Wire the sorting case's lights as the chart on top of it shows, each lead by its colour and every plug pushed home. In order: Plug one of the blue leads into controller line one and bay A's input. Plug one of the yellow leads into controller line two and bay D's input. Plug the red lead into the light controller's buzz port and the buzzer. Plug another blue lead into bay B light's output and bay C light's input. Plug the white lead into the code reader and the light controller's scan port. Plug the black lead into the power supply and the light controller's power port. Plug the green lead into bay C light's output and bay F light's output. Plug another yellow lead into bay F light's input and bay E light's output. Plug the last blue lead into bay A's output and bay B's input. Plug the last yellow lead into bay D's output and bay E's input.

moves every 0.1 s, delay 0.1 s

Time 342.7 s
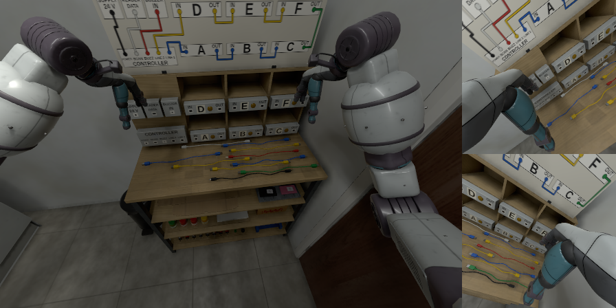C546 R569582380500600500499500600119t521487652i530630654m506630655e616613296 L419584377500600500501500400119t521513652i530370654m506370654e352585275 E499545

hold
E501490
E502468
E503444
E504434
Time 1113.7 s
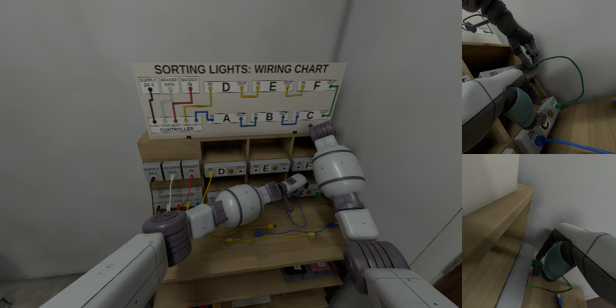C530 R625619425503597526600497501010t520537653i524579655m509556579e594620307 L597652418556573540439569461011t522464653i524420655m509445593e460610321 E500529

Rt501498500i499503500m500498510
Rm499500506
Ri500499500m500498506
Rt500501500m500499505
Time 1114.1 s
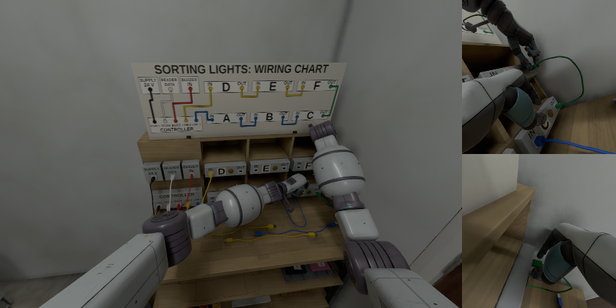C530 R625620425503597526600497501013t521534653i523582655m509555588e594620307 L597652418556573540439569461011t522464653i524420655m509445593e460610321 E500529

hold
hold
R500500500501500500500i500499500m499501501
R500500499502500500500
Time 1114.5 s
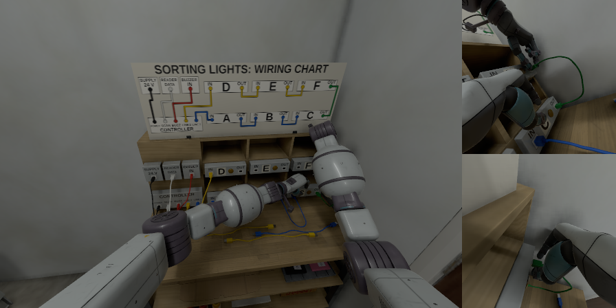C530 R625619425503596526600497500012t521535653i523582655m509554592e594621307 L597652418556573540439569461011t522464653i524420655m509445593e460610321 E500529

R500501499504499500500m500501501
R500501498505499500500
R500501498506499501500
R501501498507500501500
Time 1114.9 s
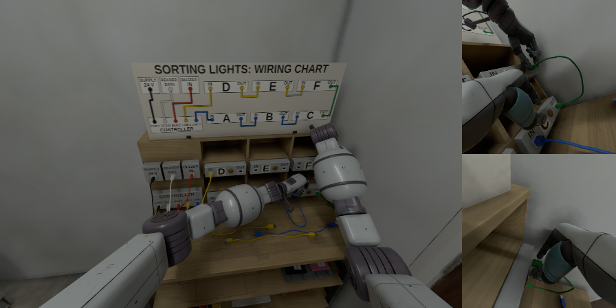C530 R625620424503595532600497501012t521535653i523581655m509555593e594623305 L597652418556573540439569461011t522464653i524420655m509445593e460610321 E500529

R501502499507500500500
R500502499506499500500
R500502498506499500500
R500502498506499500500
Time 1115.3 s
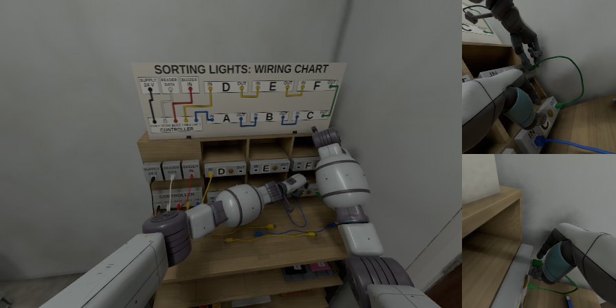C530 R625620424502591542600497502012t521535653i523581655m509555593e595629300 L597652418556573540439569461011t522464653i524420655m509445593e460609321 E500529

R500503498506499500500
R500502498506499501500
R500501499505499501500
R500501500503500500500
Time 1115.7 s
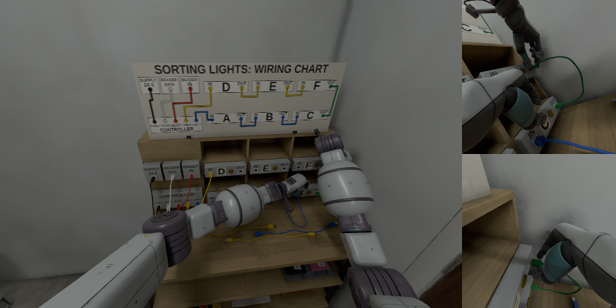C530 R625621424501587549600498503012t521535653i523581655m509555593e595633296 L597652418556573540439569461011t522464653i524420655m509445593e460610321 E500529

R500500500
hold
hold
Rt500503500i500495500
Rt500505500i501494500
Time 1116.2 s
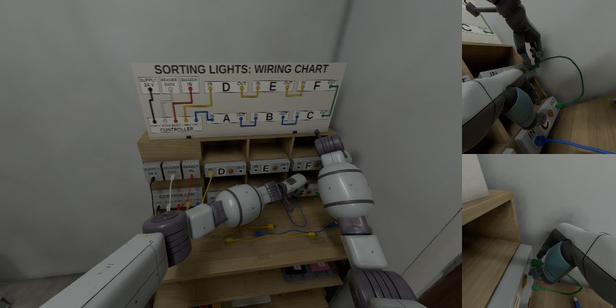C530 R625621424501587550600497503012t521535653i523581655m509555593e595634296 L597652418556573540439569461011t522464653i524420655m509445593e460610321 E500529

Rt500505500i501494500
Rt500505500i501494500
Rt500504500i501494500
Rt500500499i500498499
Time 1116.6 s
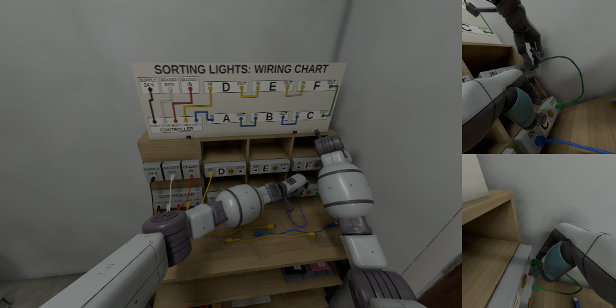C530 R625621424501587550600497503003t521540653i524574656m509555593e595634296 L597652418556573540439569461011t522464653i524420655m509445593e460610321 E500529

Rt501509497i502489496m500500498
Rt502519494i503481493m500499496
Rt503526491i505475490
Ri504476490m500500496
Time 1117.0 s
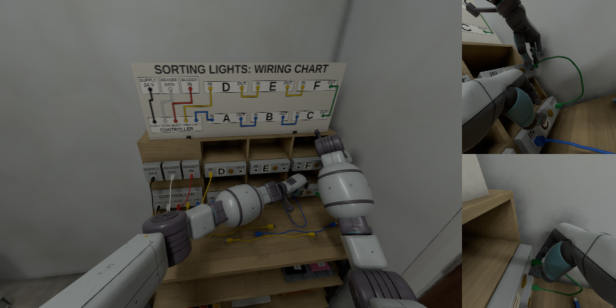C530 R625621423501587550600497503001t521542653i525572655m509554590e595634295 L597652418556573540439569461011t522464653i524420655m509445593e460610321 E500529

Ri502474489m500500496
Rm500500496
Ri505475490m500500496
hold
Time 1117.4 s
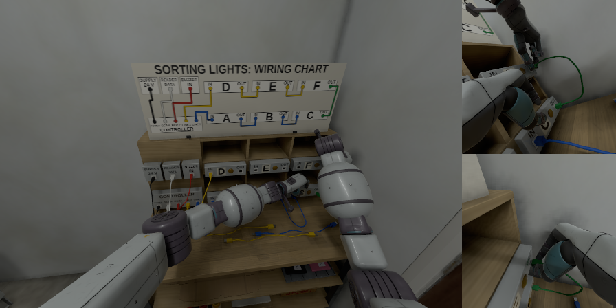C530 R625621424501587550600497503000t521543653i524572655m509554586e595633296 L597652418556573540439569461011t522464653i524420655m509445593e460609321 E500529

Rm500500496 L500500500
hold
Ri501474489m500500497
Rm500501498
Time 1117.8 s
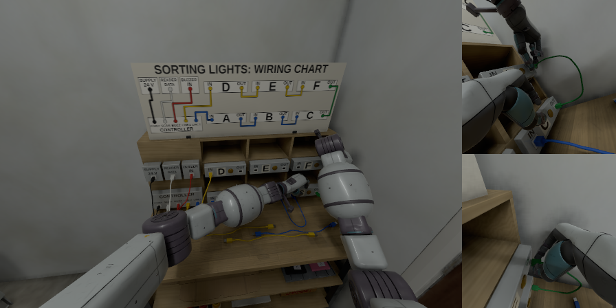C530 R625621423501587550600497503000t522543652i527573655m509554581e595634296 L597652418556573540439569461011t522464653i524420655m509445593e460610321 E500529

hold
hold
hold
hold
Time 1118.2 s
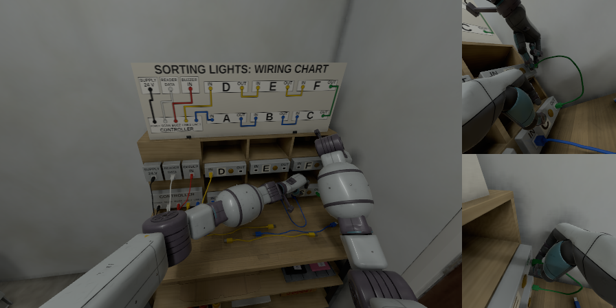C530 R625621424501587550600497503001t521543653i524572655m509555579e595633296 L597652418556573540439569461011t522464653i524420655m509445593e460609321 E500529

R500500501t505528489i505471487m500501499
R500501502i505470487
Rt505529489i505469486
R499500503
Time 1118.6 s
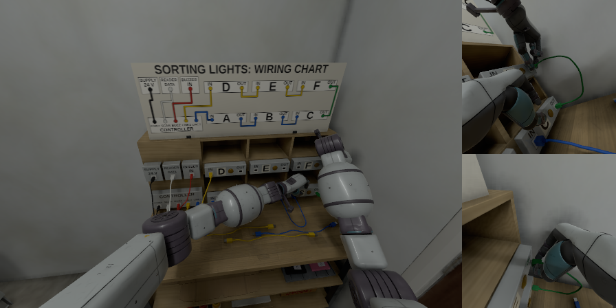C530 R626621424501587550600497503001t521543652i526572655m509556579e595633296 L597652418556573540439569461011t522464653i524420655m509445593e460610322 E500529

R499500504
R499501504t506529488
R499502505
hold
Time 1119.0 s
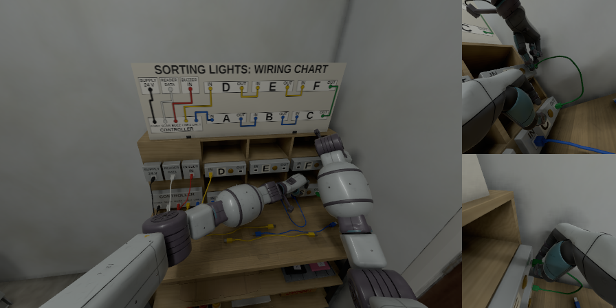C530 R626621424501587550600497503001t520543652i524572655m509556578e594633297 L597652418556573540439569461011t522464653i524420655m509445593e460610322 E500529

R498502506t508528489
hold
R499502507
hold
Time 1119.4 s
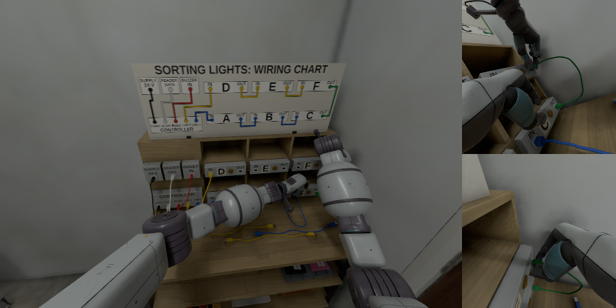C530 R625621425501587550600497503000t519544652i524573655m509556578e594633297 L597652418556573540439569461011t522464653i524420655m509445593e460610322 E500529

R498502507t506528489
R498503507
hold
hold
hold
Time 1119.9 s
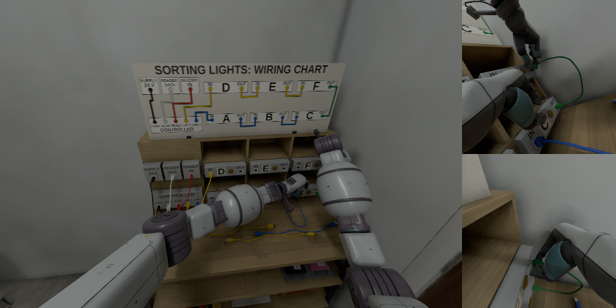C530 R625621425501587550600497502000t518544652i524573655m509556578e594633297 L597652418556572540439569461011t522464653i524420655m509445593e460610322 E500529

R498503506
hold
R498503505
hold
R497503504
hold
R497503504
R496503504
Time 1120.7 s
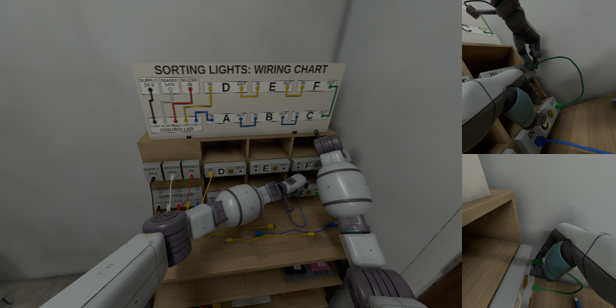C530 R625621425501587550600497502000t519544652i524573655m509556578e594633297 L597652418556573540439569461011t522464653i524420655m509445593e460610322 E500529

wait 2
R496503504
R496503503500500500500
R496503503500501500500
R496503503500502500500
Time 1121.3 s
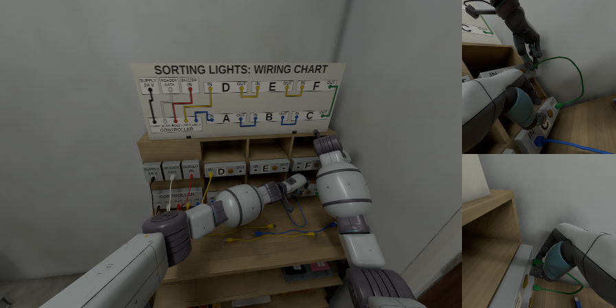C530 R625621425502586550600497502000t519544652i524573655m509556578e593633297 L597652418556573540439569461011t522464653i524420655m509445593e460610322 E500529

R496503503500502500500
R497503503500502500500
R497503503499503500500
R497503502499503500500
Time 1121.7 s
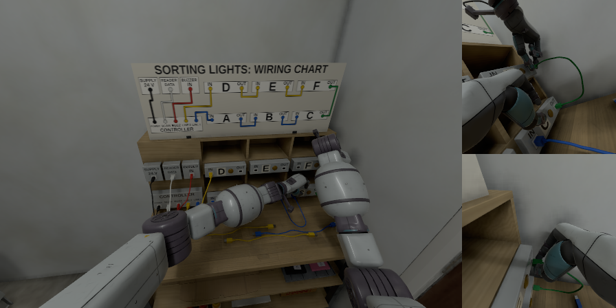C530 R625621424504586550600497498000t519544652i524573655m509556578e592633298 L597652418556573540439569461011t522464653i524420655m509445593e460610322 E500529

R498503502500503500500
R498503502500502500500
R498503502499502500500
hold
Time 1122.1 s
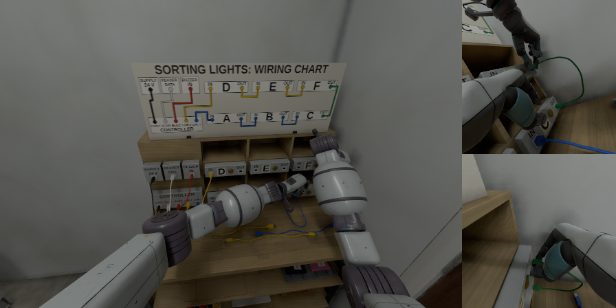C530 R625621424506586550600497494000t519544652i524573655m509556578e592632299 L597652418556573540439569461011t522464653i524420655m509445593e460610322 E500529

hold
R498503502500500500500
hold
R498502503
R498502504
R498502504500501500500
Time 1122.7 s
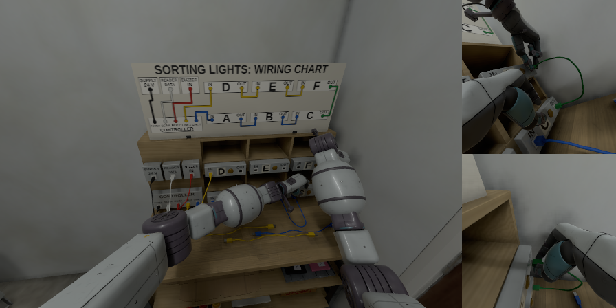C530 R625621425506586550600497492000t519544652i524573655m509556578e591632299 L597652418556573540439569461011t522464653i524420655m509445593e460610322 E500529

R497502504
R497502505500501500500
R497502506
R497503506
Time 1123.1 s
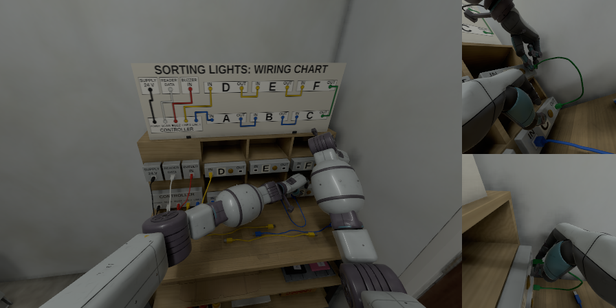C530 R625621425507586550600498491000t518544652i524573655m509556578e590632300 L597652418556573540439569461011t522464653i524420655m509445593e460610322 E500529

R497503507500500500500e501496503
hold
hold
hold
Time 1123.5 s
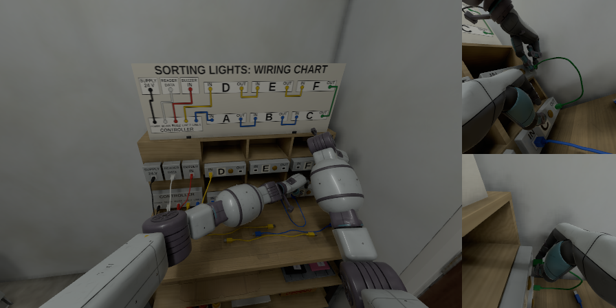C530 R625621426507586550599498490000t517544652i524573655m509556578e591631300 L597652418556572540439569461011t522464653i524420655m509445593e460610322 E500529

hold
R497503505500500500500
R497503506
R496503507500501499500
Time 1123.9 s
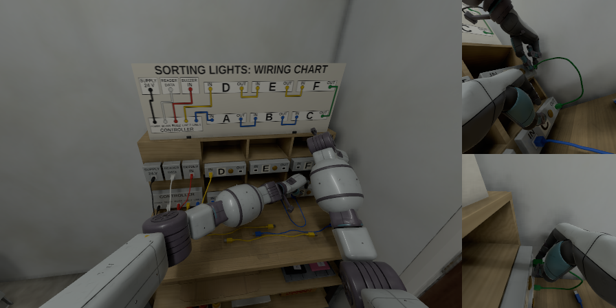C530 R625621426507586550599498489000t517544652i524573655m509556578e591631301 L597652418556573540439569461011t522464653i524420655m509445593e460610322 E500529

R496503507
R497503507499501500500
R497503507
R497503507500501500500t509527490
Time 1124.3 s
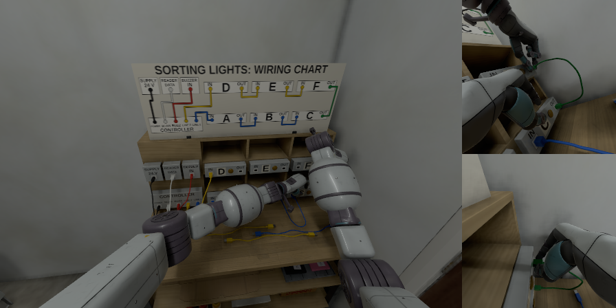C530 R624621427509587549599497487000t517545652i524573655m509556578e590630302 L597652418556572540439569461011t522464653i524420655m509445593e460610322 E500529

R497503508
hold
Rt507527489
hold
hold
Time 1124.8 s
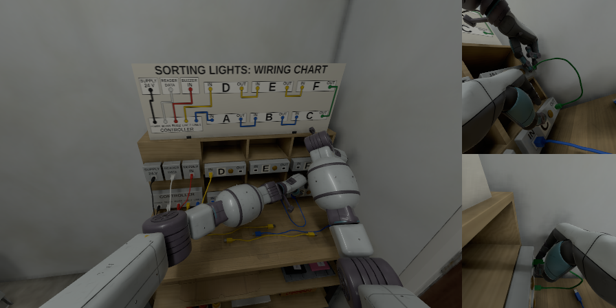C530 R624621427509587549599497486000t516545651i524573655m509556578e589630303 L597652418556572540439569461011t522464653i524420655m509445593e460610322 E500529

hold
R498504508
hold
R497504508
hold
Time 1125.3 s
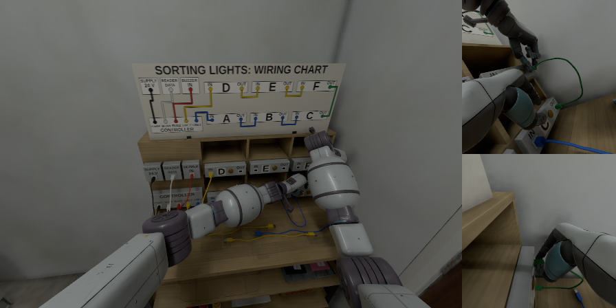C530 R624621427510587549599497486000t515546651i524574655m509556578e589629303 L597652418556572540439569461011t522464653i524420655m509445593e460610322 E500529

hold
R498504507
R498504506500498500500
R499504505
R499504503500497500500
R499504502500497500500
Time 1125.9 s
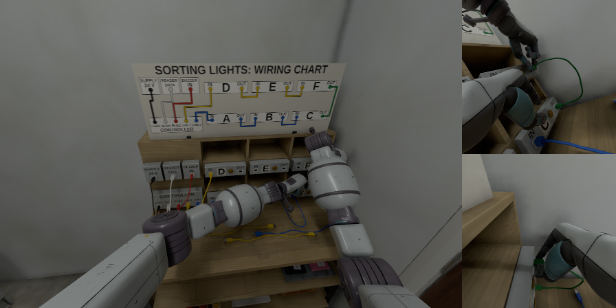C530 R624621427509587549599497488000t516545651i524574655m509556578e590630302 L597652418556572540439569461011t522464653i524420655m509445593e460610322 E500529

R500503501500497500500
R500503500500497500500
R501503500500497500500
R501502499500497500500
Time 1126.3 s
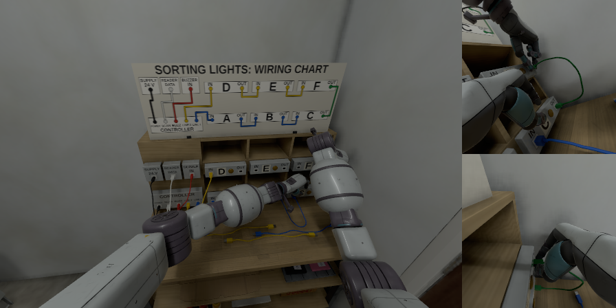C530 R625621426507586550600497491000t517545652i525573655m509556578e591631300 L597652418556573540439569461011t522464653i524420655m509445593e460610322 E500529

R501502498
hold
R500501498
hold
hold
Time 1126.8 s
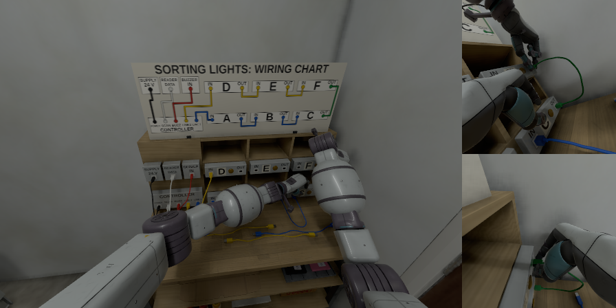C530 R625621425506586550600497493000t518544652i525573655m509556578e592632299 L597652418556573540439569461011t522464653i524420655m509445593e460609321 E500529

Rt505528489i505469486
hold
Rt503521493i503476491
Rt501507498i501492498
Rt501500500i501500500
Rt501500500i501501500
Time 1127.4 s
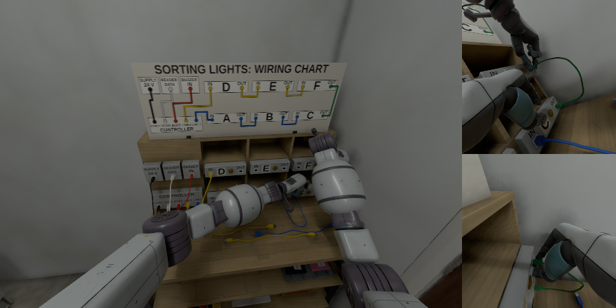C530 R625621425506586550600497493002t518542652i525574656m509556578e592632299 L597652418556573540439569461011t522464653i524420655m509445593e460609321 E500529

Rt500500499
R501501499t499500499i499501499
Rt499498499i499503499
Rt501494500i499508499m500499504
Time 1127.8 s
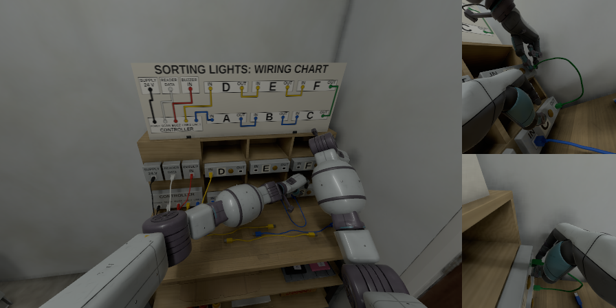C530 R625621425506586550600497493005t518540652i524576655m509556578e592632298 L597652418556573540439569461011t522464653i524420655m509445593e460609321 E500529

Rt502492501i499507500m500500505
Rt502494501m500498509
Rt502498501i499501500m500499509
Rm500498506
